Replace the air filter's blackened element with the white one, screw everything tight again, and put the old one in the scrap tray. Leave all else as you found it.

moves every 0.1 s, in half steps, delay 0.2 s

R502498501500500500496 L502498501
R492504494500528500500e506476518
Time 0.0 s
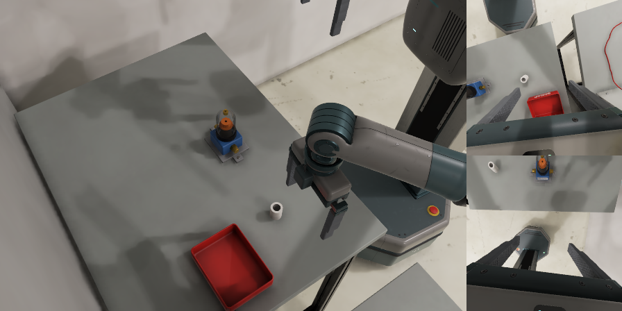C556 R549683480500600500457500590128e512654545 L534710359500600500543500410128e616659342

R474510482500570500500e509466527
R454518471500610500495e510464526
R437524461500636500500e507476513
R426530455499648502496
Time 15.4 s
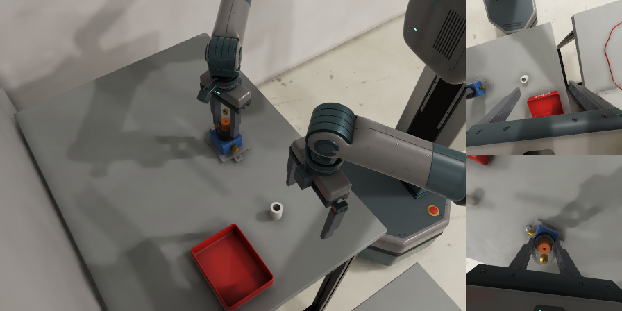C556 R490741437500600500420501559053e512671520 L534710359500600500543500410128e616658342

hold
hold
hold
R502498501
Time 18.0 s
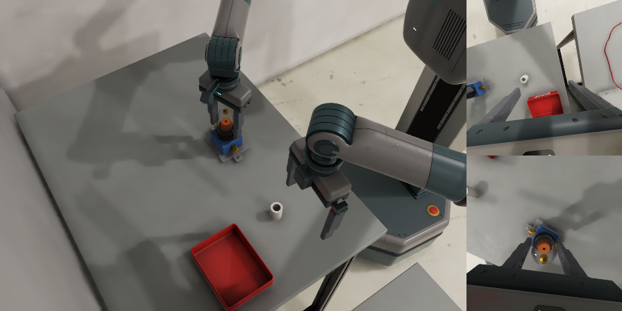C556 R490741437500600500420500560068e512671520 L534710359500600500543500410128e616658342

R502498504500650500500
R502498504500650500500
R502498504500650500500
R500498503500650500500e502494491
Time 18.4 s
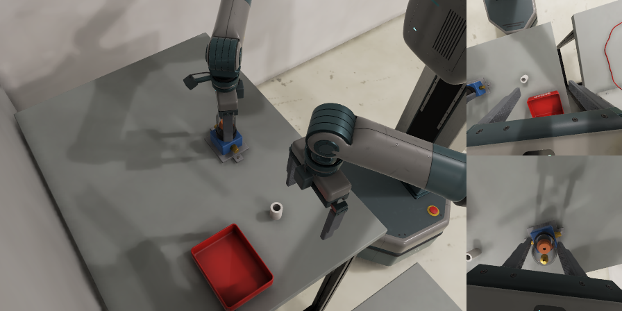C556 R490741437500600500498500600068e512671520 L534710359500600500543500410128e616658342

R502498501500650500500
R502498501500650500500
R503498502500650500500
R503498502500650500500
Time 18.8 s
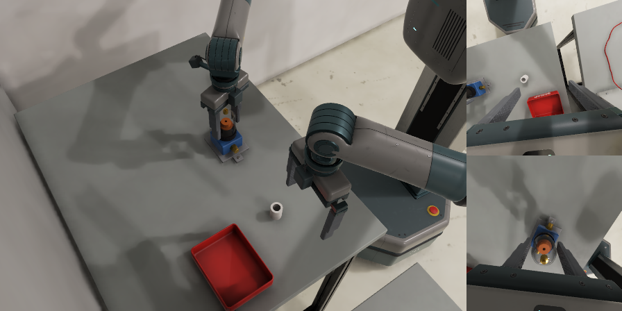C556 R490741438500600500574500568068e512670520 L534710359500600500543500410128e616658342

R502498504500650500500
R500498503500650500500
R500498503499650502500
R502498501499650502500
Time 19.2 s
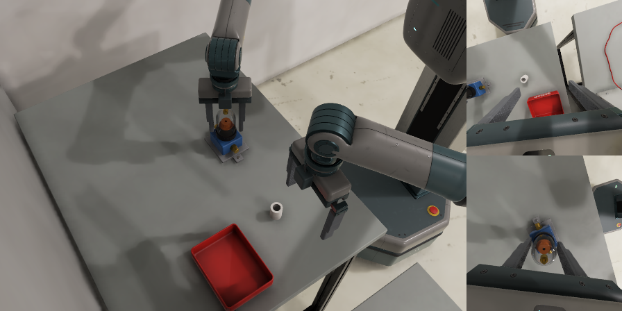C556 R490741437500600500599500490068e513669520 L534710359500600500543500410128e616658342

R502498501500648500500e502494494
R503498502500648500500
R503498502500650500500
R503498502500634500500
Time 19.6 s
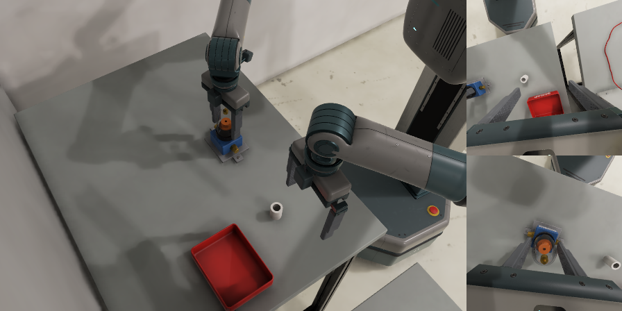C556 R490742437500600500559500419068e513668520 L534710359500600500543500410128e616658342

R500498503500604500500
R500498503500566500475
R502498501500534500500
hold
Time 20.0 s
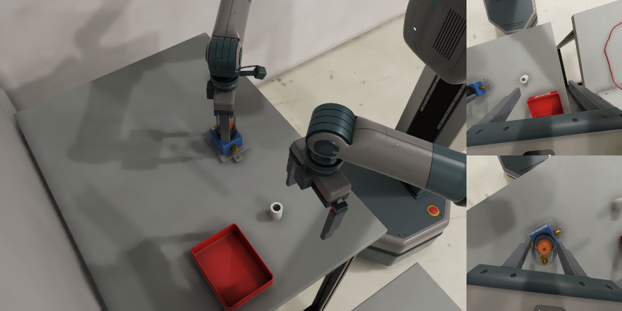C556 R490742437500600500487500401068e513667520 L534710359500600500543500410128e616658342

hold
R502498501500476500500
R502496501500432500500
R503496502500390500500
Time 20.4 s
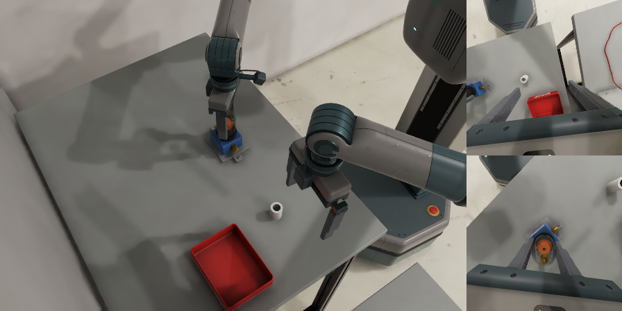C556 R490742437500600500472500404054e513667520 L534710359500600500543500410128e616658342

R502496504500364500500
R503496502500356500500
R503496502500352500500
R503496502500352500500
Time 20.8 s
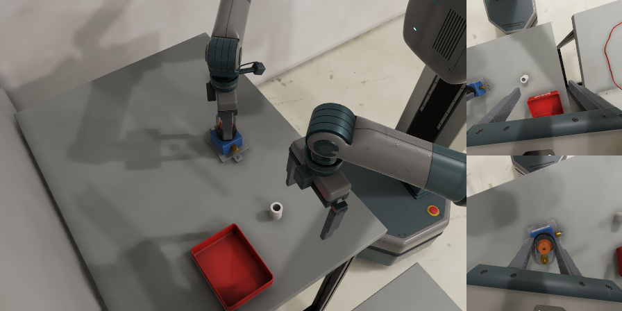C556 R490742437500600500510500401054e513668520 L534710359500600500543500410128e616658342

R502496501500352500500
R502496501500352500500e502504491
R502496501500352500500
R503496502500352500500
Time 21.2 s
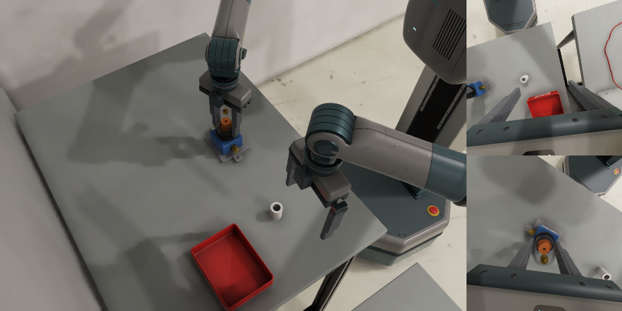C556 R490741437500600500586500449054e513669520 L534710359500600500543500410128e616658342

R502496504500352500500
R502496504500352500500
R503496502500352500500
R503496502500352500500
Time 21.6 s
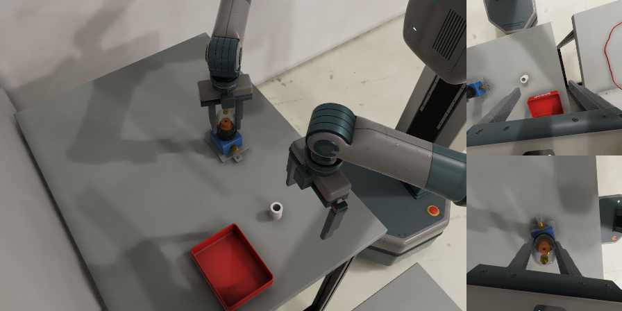C556 R490741437500600500596500529054e512669520 L534710359500600500543500410128e616658342

R503496502500352500500
R503496502500352500500
R503496502500352500500
R502496504500352500500
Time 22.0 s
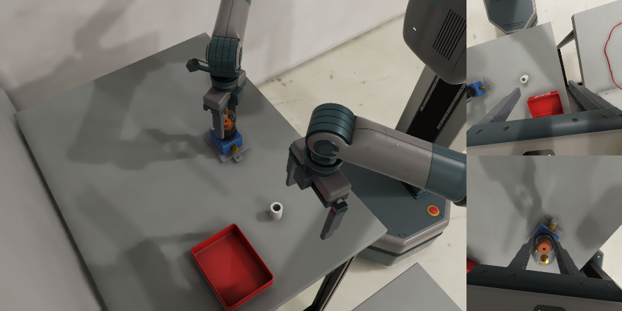C556 R490741437500600500543500590054e512670520 L534710359500600500543500410128e616658342

R502496504500352500500
R502496504500352500500
R502496504500352500500
R502496504500378500500
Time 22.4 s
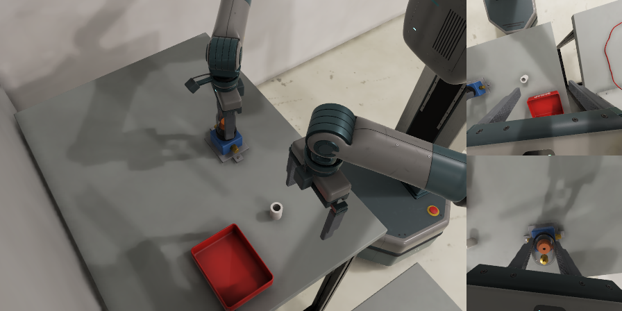C556 R489741437500600500462500593054e512671520 L534710359500600500543500410128e616658342

R502496504500422500500
hold
hold
hold
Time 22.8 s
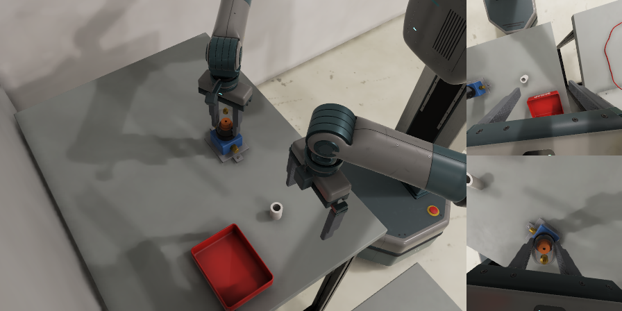C556 R489741437500600500411500546054e512672520 L534710358500600500543500410128e616658342

hold
R502496504500500500514
hold
hold
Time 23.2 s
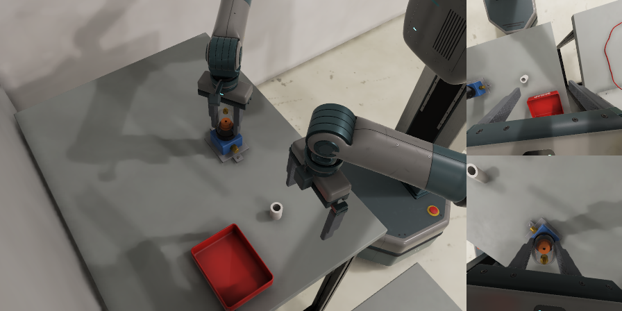C556 R489741437500600500409500541054e512672520 L534710358500600500543500410128e616658342

hold
R502500501500508500500
R502500501500548500500e502496491
R503498502500592500500
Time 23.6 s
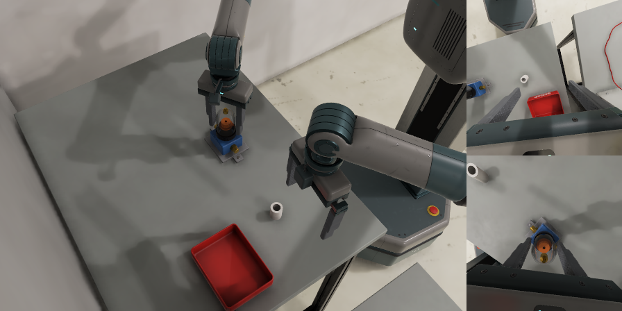C556 R489741438500600500409500541068e512672520 L534710359500600500543500410128e616658342

R502498501500628500500
R502498501500642500500
R502498501500648500500
R502498501500650500500
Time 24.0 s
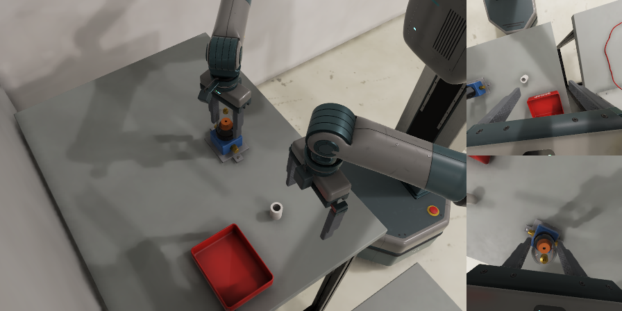C556 R490741437500600500432500573068e512671520 L534710359500600500543500410128e616658342

R500498503500650500500
R500496503500650500500
R500496503500650500500
R502498501499650502500e502492494
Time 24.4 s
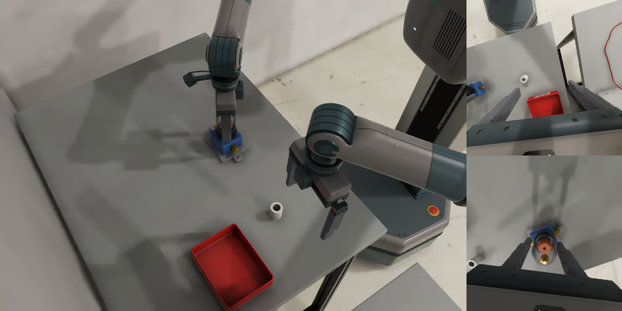C556 R490741437500600500508500600068e512671519 L534710359500600500543500410128e616658342

R503500502499650502500
R503498502500650500500
R503498502500650500500
R502498504500650500500
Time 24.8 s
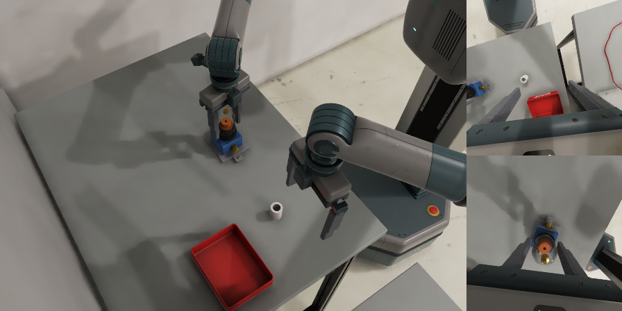C556 R490741437500600500580500560068e513669519 L534710359500600500543500410128e616659342

R502500504500648500500
R502498504499648502500
R503496502499650502500
R503496502499650502500
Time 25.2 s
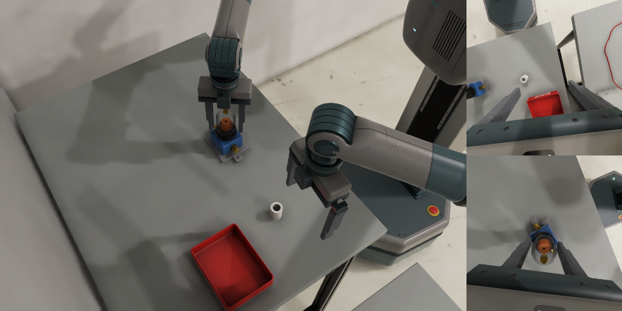C556 R490741437500600501598500480068e513668519 L534710359500600500543500410128e616659342

R503498502500650500500
R502498501500650500500
R502498501500644500500
R502498501500618500500
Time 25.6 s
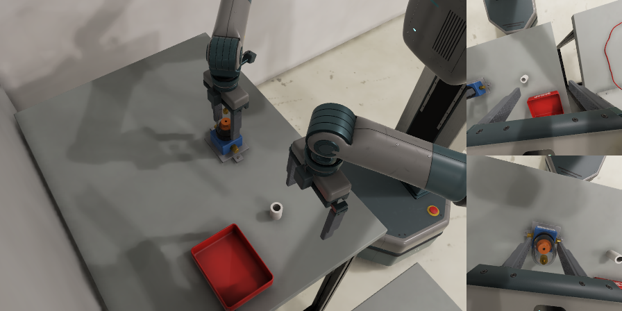C556 R490741437500600500550500414068e513668520 L534710359500600500543500410128e616659342

R500498503500586500475
R500498503500550500500
hold
hold
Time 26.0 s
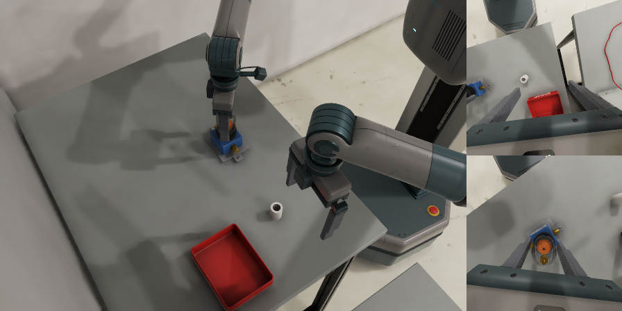C556 R490741437500600500482500402057e513667520 L534710359500600500543500410128e616659342

R500498503500494500500
R500498503500454500500
R500498503500408500500e501504493
R500498503500374500500
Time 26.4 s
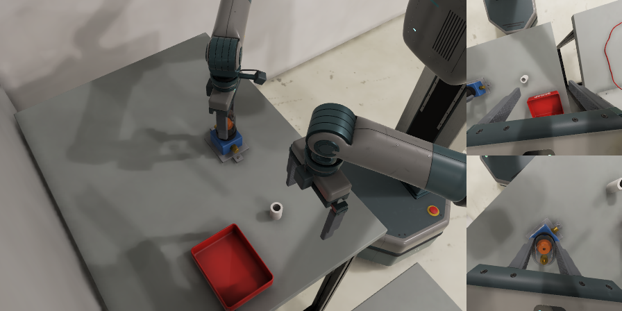C556 R490741437500600500473500404053e513667519 L534710359500600500543500410128e616659342

R502498501500358500500
R502498501500354500500
R502498501500354500500
R502496501500352500500
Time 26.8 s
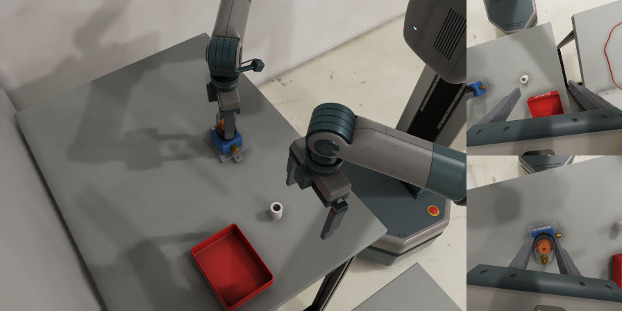C556 R490741437500600500531500405053e513667519 L534710359500600500543500410128e616658342

R502496501500352500500
R502496501500352500500
R502496501500352500500
R502496501500352500500
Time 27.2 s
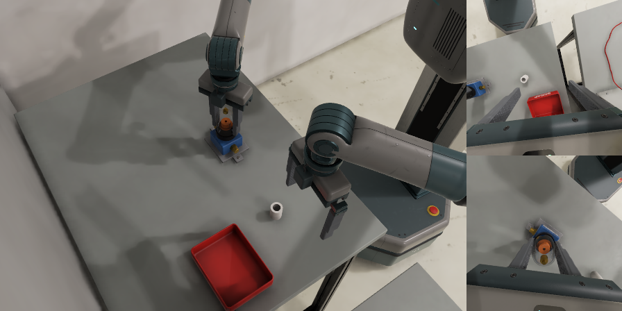C556 R490741438500600500591500458053e513668520 L534710359500600500543500410128e616658342

R502496501500352500500
R503496500500352500500
R503496500500352500500
R504496501500352500500
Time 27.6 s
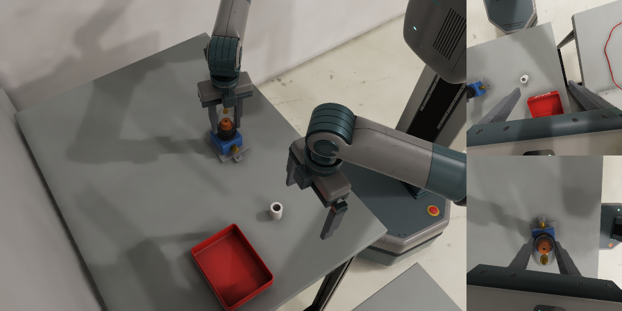C556 R490741438500600500592500539053e512670520 L534710359500600500543500410128e616658342

R503494502500352500500
R505494504500352500500
R505494504500352500500
R506492502500352500500
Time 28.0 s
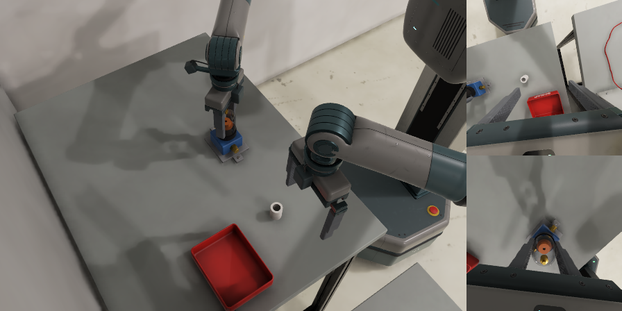C556 R489741437500600500533500594053e512670520 L534710359500600500543500410128e616658342

R506492502500352500500
R506492502500352500500
R506492502500360500500
R505492504500398500500
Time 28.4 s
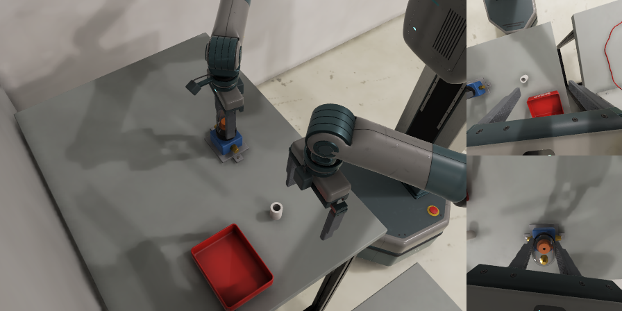C556 R489741437500600500453500588053e512671520 L534710358500600500543500410128e616658342

R505494504500442500500
hold
hold
hold
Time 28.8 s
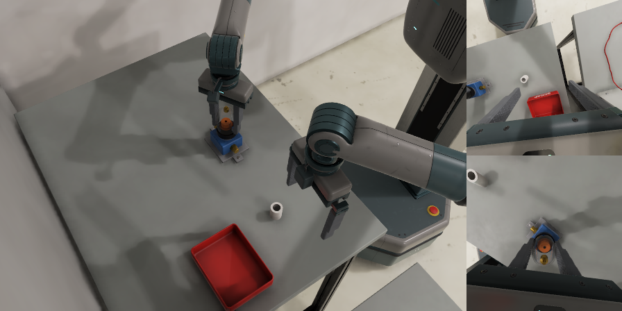C556 R490740437500600500411500545053e512671520 L534710359500600500543500410128e616658342

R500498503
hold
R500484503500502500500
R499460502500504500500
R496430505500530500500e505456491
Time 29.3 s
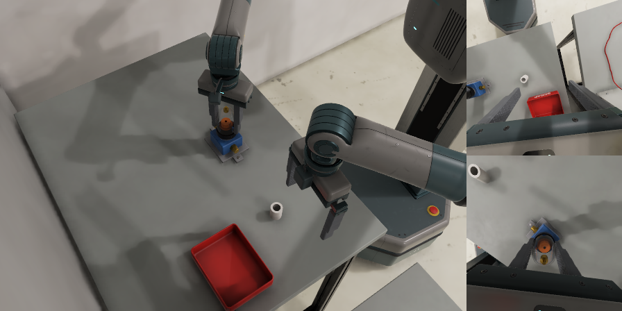C556 R490740437500600500408500540053e512671520 L534710359500600500543500410128e616658342

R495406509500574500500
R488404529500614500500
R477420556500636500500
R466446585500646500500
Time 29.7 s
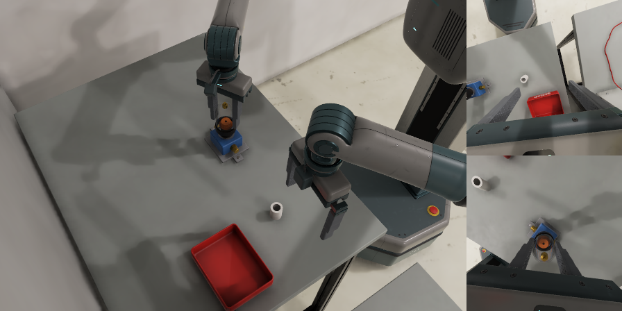C556 R489732438500600500415500553054e513666520 L534710359500600500543500410128e616658342

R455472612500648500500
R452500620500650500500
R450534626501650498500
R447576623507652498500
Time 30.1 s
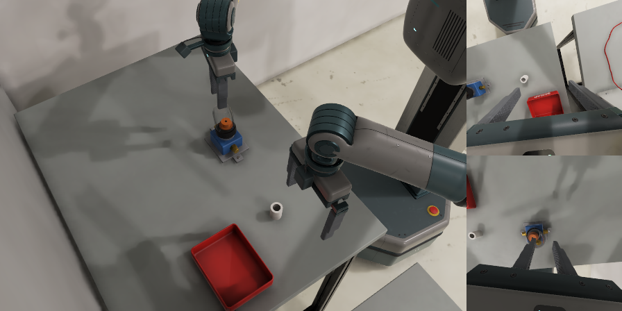C556 R485721447500600499478501598046e512659529 L534710358500600500543500410128e616659342

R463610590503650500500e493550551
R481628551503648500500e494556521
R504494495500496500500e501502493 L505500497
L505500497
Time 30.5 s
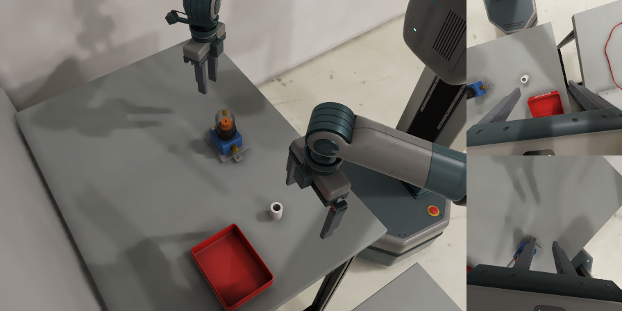C556 R477730466500600499559500581043e511664544 L533710360500600500543500410128e615658342

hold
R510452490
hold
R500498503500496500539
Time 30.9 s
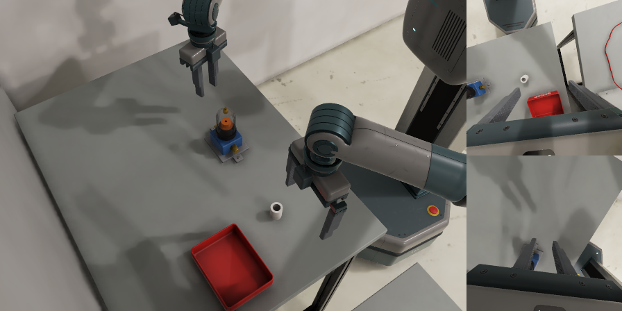C556 R477731465500600499562500578043e511664544 L534710359500600500543500410128e616659342

hold
hold
hold
hold
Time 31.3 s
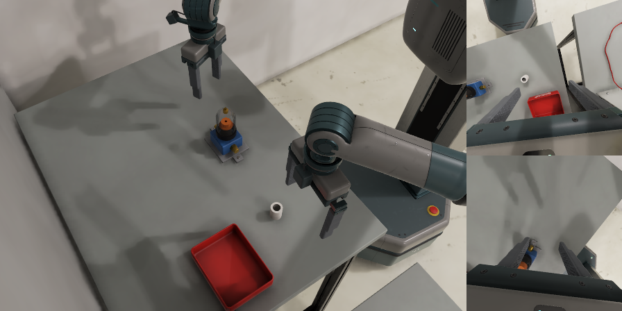C556 R477729465500600499557500582082e511663544 L533710359500600500543500410128e616659342

R502480501
R502456501 L502498501
R507430488
R516416470
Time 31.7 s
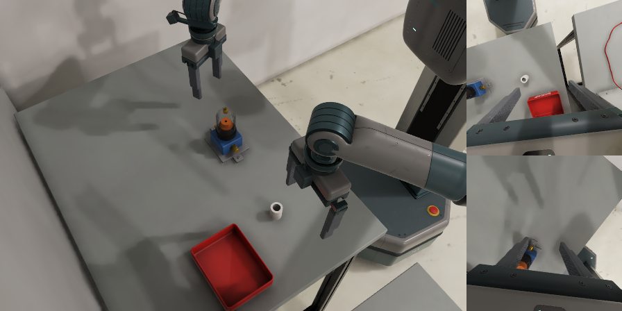C556 R477729465500600499557500582082e511663544 L534710359500600500543500410128e616659342

R529424437
R544444405
R554472385503500500500
R556494384
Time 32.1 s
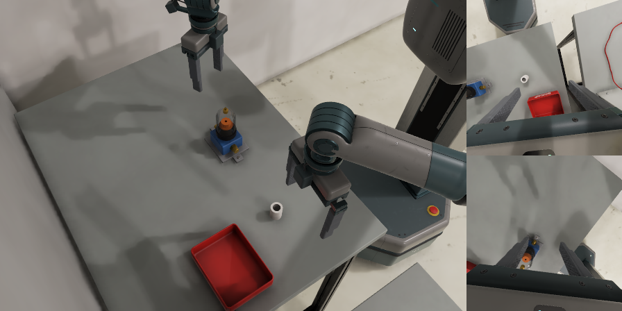C556 R478717461500600499557501582082e512657540 L534710359500600500543500410128e616659342

R547512405
R533524435
R520526465
R511520486
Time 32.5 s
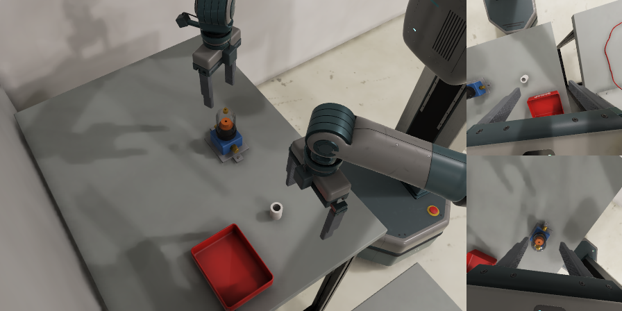C556 R487715442501600501557499582082e514655523 L534710359500600500543500410128e616659342

R505512497
hold
hold
R502498501
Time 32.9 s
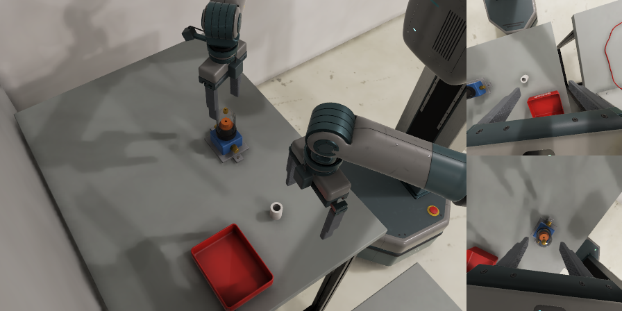C556 R489718438501600501557499582082e514657519 L534710359500600500543500410128e616659342

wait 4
R502498504
hold
hold
hold
R503518502
R503542502
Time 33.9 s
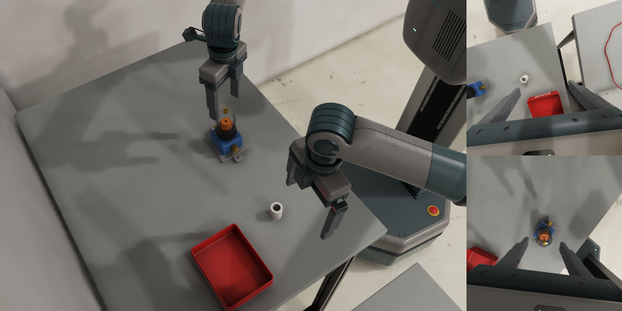C556 R489719438501600500557499582082e514658519 L534710359500600500543500410128e616659342

R503574502
R499594504
R498590503
R499574502
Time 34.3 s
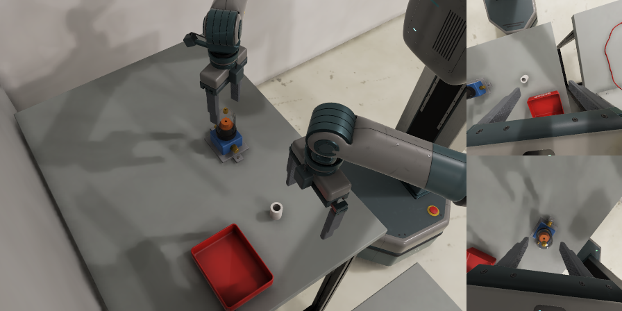C556 R490724437500600500557499582082e514661519 L534710359500600500543500410128e616659342

R500550500
R504534501
R503520502
R503512502
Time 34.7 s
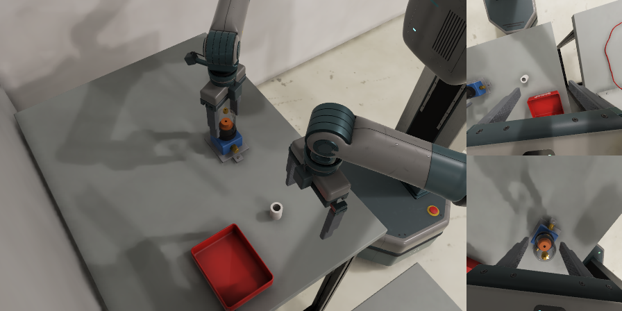C556 R489738437501600501557499582082e513668519 L533710359500600500543500410128e616659342

R500506503
hold
hold
R503498502499500502461
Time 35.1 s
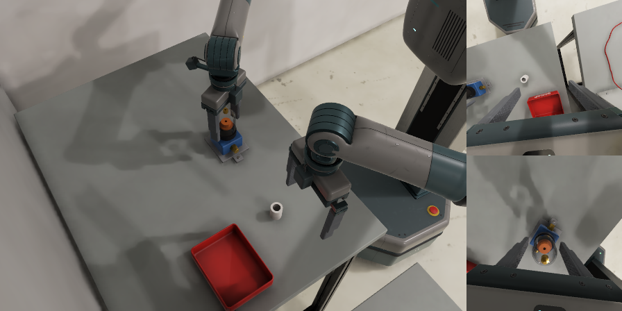C556 R489741437501600500557499582082e513670519 L534710359500600500543500410128e616659342

hold
hold
hold
hold
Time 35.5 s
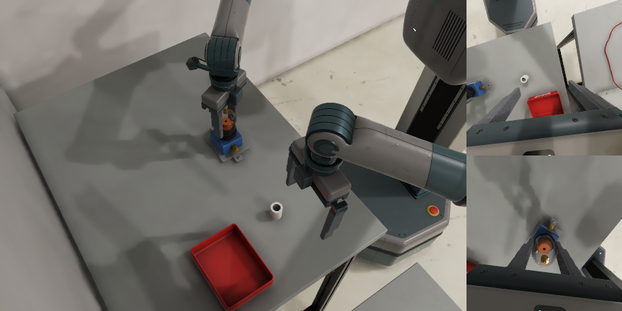C556 R489741438500600500557500582054e512670520 L534710359500600500543500410128e616659342

hold
hold
R502496501
R502492501
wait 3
R502492501500474500500e502498491
R502496501500450500500e502500491
R503498502500430500500
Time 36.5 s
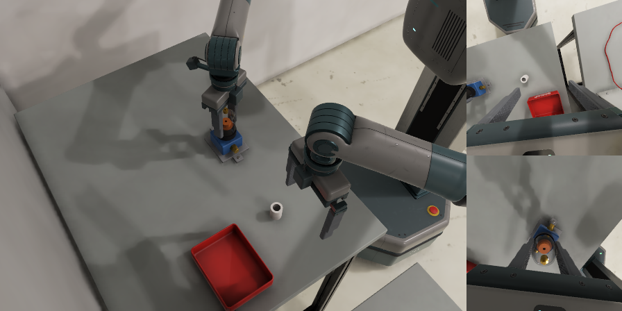C556 R489740438500600500557500582054e513669520 L533710359500600500543500410128e616659342

R502496504500426500500
R502494504500446500500
R502494504500470500500
hold
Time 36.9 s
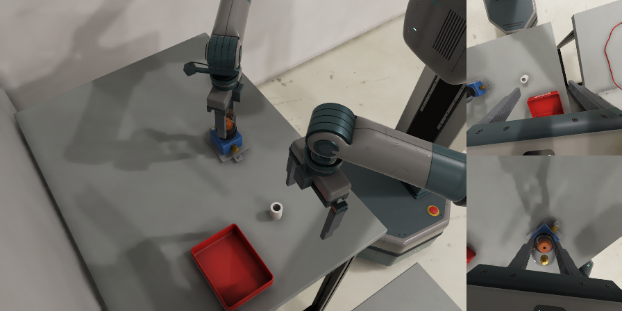C556 R489740437500600500528500596054e513669520 L534710359500600500543500410128e616658342

R502496501500496500500
R500498503
hold
hold
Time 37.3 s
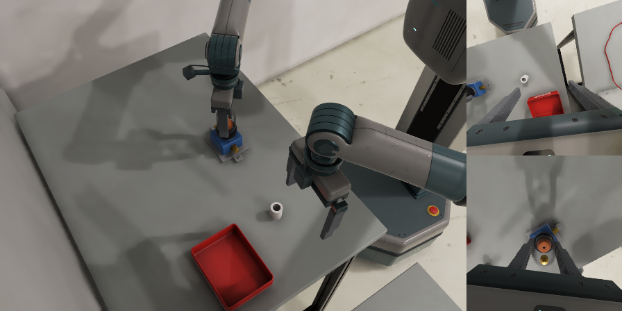C556 R489739438500600500515500599054e512669520 L534710359500600500543500410128e616658342

R503474502
R502446501500506500500
R500416503500526500500
R497404510500550500500
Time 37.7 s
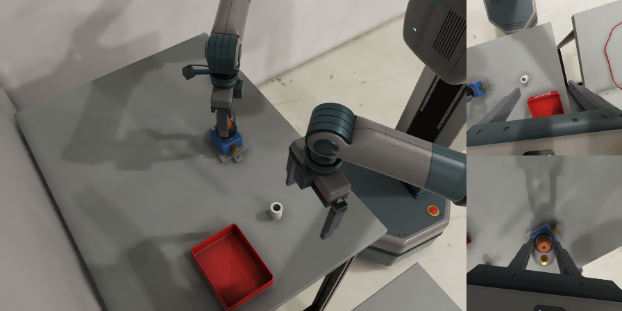C556 R489738438500600500515500599054e513669520 L533710359500600500543500410128e616658342

R487410533500566500500
R474428563500576500500
R456456598500578500500
R446480621500578500500e491486589
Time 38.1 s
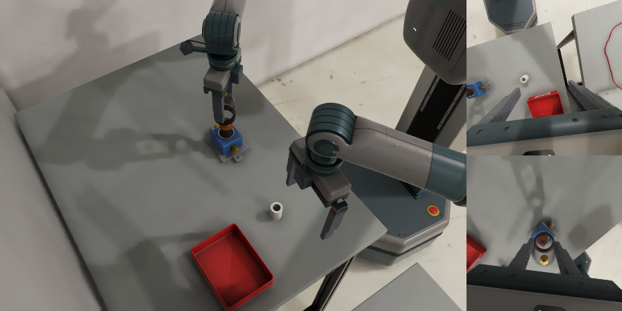C556 R488724440500600500541500591054e513661521 L534710359500600500543500410128e616658342

R445516622500578500500
R451548609500578500500
R462586582500578500500
R470614558500578500500
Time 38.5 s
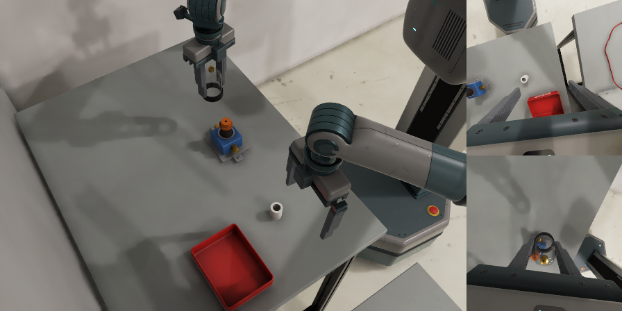C556 R479722458500600500576500565054e512658535 L534710359500600500543500410128e616658342

R483632535500578500500
R493632522500576500500
R499608512499562502500
R502580507499544502500
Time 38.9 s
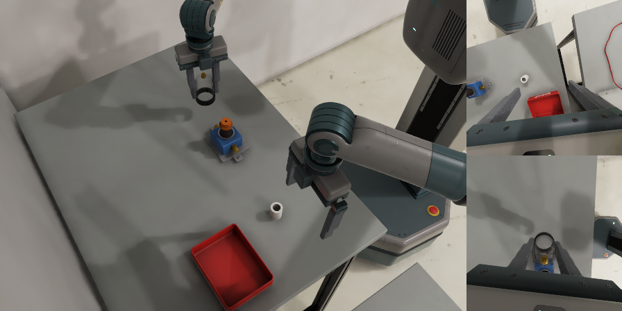C556 R474740467501600500597499526054e510666544 L533710359500600500543500410128e616658342

R502548504499524502500
R502528501
hold
hold
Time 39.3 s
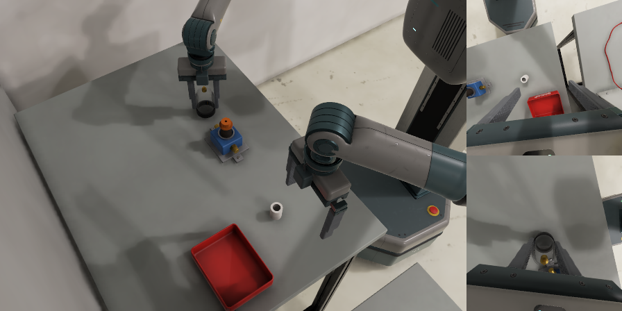C556 R474753468500600500600500502054e510674545 L534710359500600500543500410128e616658342

hold
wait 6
R502498501500500500514
hold
hold
